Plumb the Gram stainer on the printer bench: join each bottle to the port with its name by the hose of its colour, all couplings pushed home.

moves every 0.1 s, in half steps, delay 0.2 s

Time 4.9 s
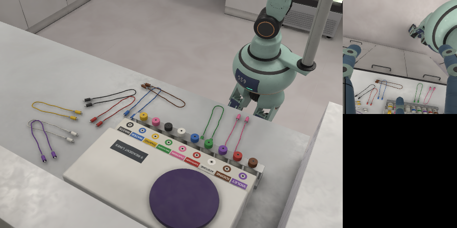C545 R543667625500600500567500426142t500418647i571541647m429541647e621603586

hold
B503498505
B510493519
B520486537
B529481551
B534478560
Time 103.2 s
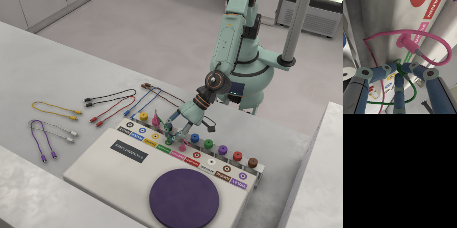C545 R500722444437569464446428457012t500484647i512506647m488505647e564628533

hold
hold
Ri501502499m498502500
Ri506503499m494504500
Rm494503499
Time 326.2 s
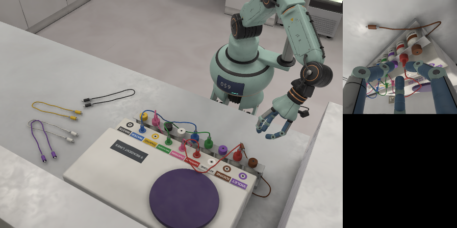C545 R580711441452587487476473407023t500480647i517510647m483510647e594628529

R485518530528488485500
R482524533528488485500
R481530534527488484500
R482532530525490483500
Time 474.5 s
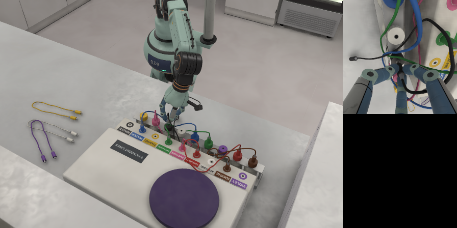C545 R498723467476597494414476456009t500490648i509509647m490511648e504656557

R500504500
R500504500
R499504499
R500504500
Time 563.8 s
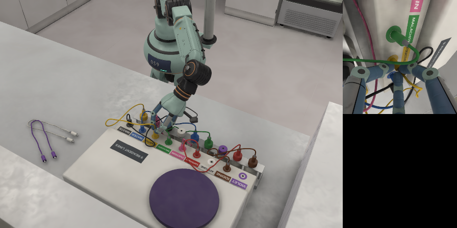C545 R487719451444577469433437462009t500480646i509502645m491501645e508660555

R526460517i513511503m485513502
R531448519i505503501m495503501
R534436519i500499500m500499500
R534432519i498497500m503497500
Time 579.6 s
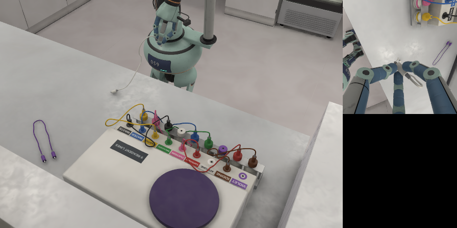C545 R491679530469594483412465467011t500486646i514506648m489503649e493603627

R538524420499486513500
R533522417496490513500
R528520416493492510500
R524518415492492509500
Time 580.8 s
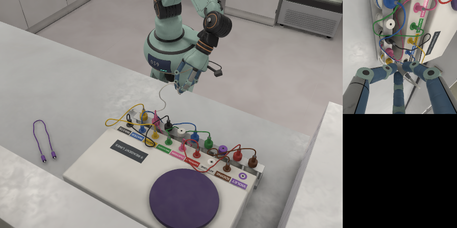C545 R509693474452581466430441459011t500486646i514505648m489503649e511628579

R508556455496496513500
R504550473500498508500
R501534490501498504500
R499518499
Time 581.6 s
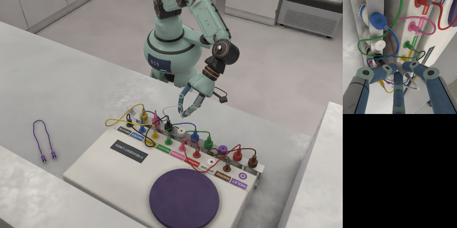C545 R512707461445574462438433458010t500486646i514505648m489503649e518645565

hold
hold
hold
hold
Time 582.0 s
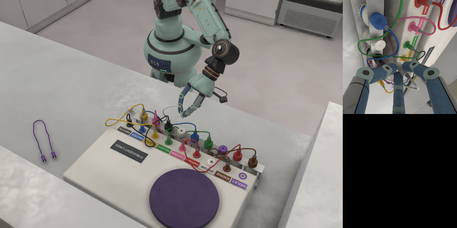C545 R512707461445574462438433458010t500486646i514505648m489503649e518645566

hold
hold
hold
hold
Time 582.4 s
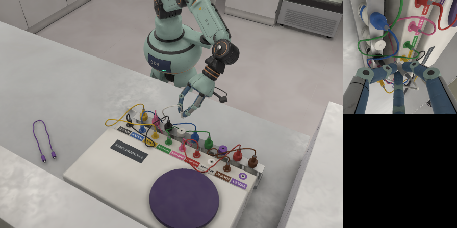C545 R512707461445574462438433458010t500486646i514505648m489503649e518644566

hold
hold
hold
hold
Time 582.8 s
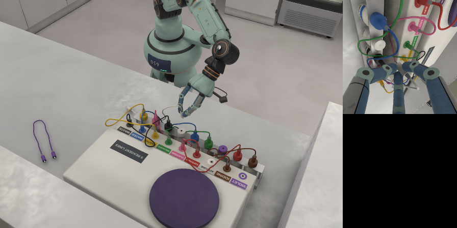C545 R512707461445574462438433458010t500486646i514505648m489503649e518644566

hold
hold
hold
hold
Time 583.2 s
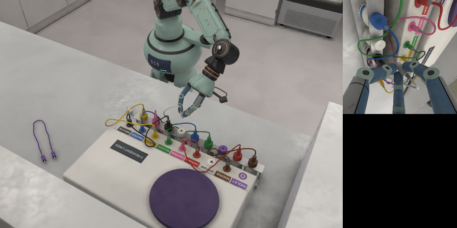C545 R512707461445574462438433458010t500486646i514505648m489503649e518644566

hold
hold
hold
hold
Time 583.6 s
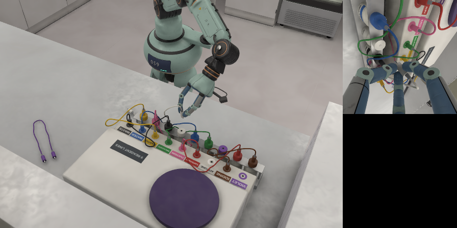C545 R512707461445574462438433458010t500486646i514505648m489503649e518644566

Rt500502500
hold
hold
hold
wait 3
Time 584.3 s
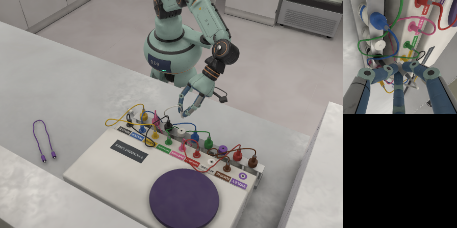C545 R512707461445574462438433458009t500488646i514505648m489503649e518644566

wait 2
R503502506499500507500
R506506508497500514500
R510514513495500520500
R512520514495500523500
R510522510496500518500
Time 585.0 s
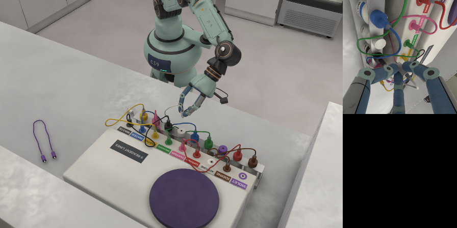C545 R512708462440570461443428459009t500488646i514505648m489503649e519645566

R506526506499500510500
R503528503499500504500
R501528501
R501528501
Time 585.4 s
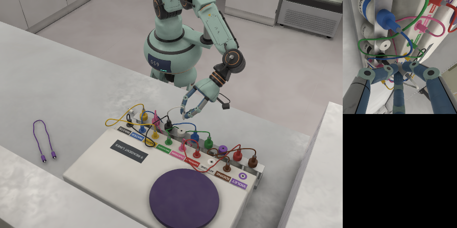C545 R514713464433562459452422461009t500488646i514505648m489503649e523647566

R500528500
R499528499
R497526497
R494520494
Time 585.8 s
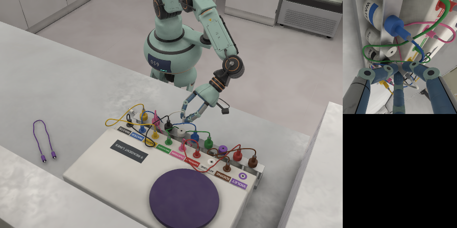C545 R514719464433561459452421462009t500488646i514505648m489503649e523649564

R491514489
R493508487
R496502490
R499500496
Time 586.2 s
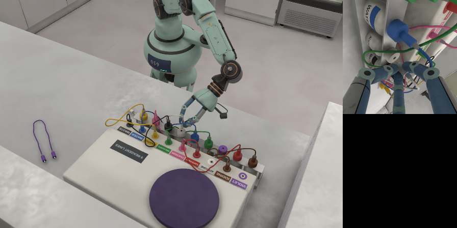C545 R513723462433561459452421462009t500488646i514505648m489503649e523652563

hold
hold
hold
hold
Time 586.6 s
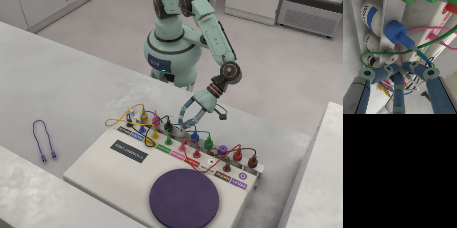C545 R512723462433561459452421462009t500488646i514505648m489503649e523653562

R499500499501500496500
R497502500501500493500
hold
R500502500501500499500
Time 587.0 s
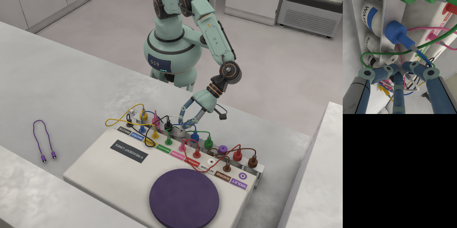C545 R512724461434563459450422461009t500488646i514505648m489503649e523653562

R500504500
R500504500
R500504500
R500504500
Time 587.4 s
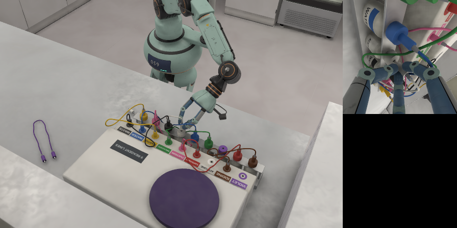C545 R512724462435564459449423461009t500488646i514505648m490503649e522652562

R500504500
R500504500
R500504500
R500504500
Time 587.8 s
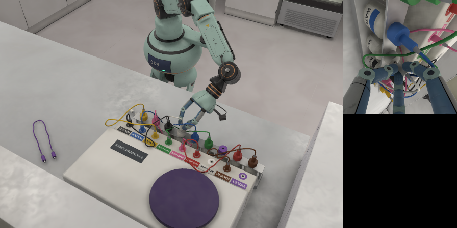C545 R512725462435564459449423461009t500488646i514505648m490503649e522653562

R500504500
R500506500
hold
R499506499
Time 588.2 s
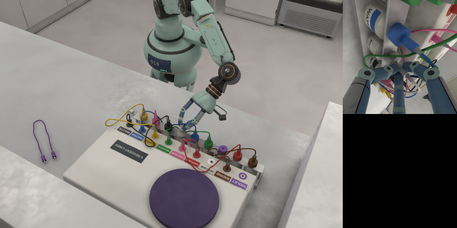C545 R512725462435564459449423461009t500488646i513506648m489504649e522653562

R499506499
R499506499
R499508499
hold
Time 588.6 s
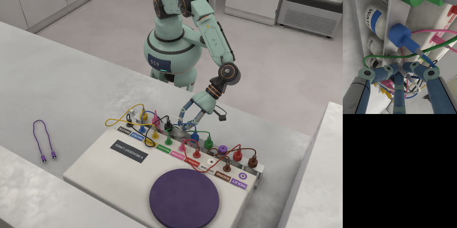C545 R512726462435564459449423461010t500488646i513507648m489504649e523653562

R499500499
hold
hold
R500500500
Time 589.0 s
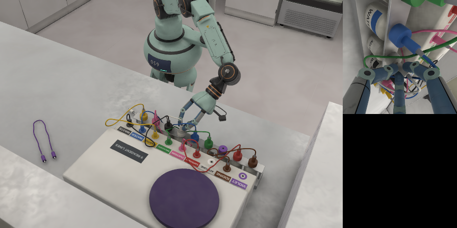C545 R512726462435564459449423461010t500488646i513506648m489505649e523653562

hold
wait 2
Rt500497500i503502500m495503500
Ri504502500m494503500
Ri505503500
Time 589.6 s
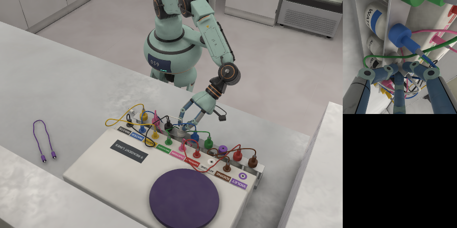C545 R512726462435564459449423461010t500488646i514506648m489505649e522653562

Rm496503500
Ri500501500m499502499
hold
Ri499501499m500501498
